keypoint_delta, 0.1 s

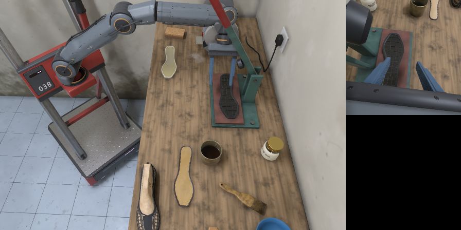R 201 829 775, -4 84 -54, -100 1 8, 76. Camera 931, -1 81 58, 100 1 0

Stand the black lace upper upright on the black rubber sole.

R457492473505500499495500500
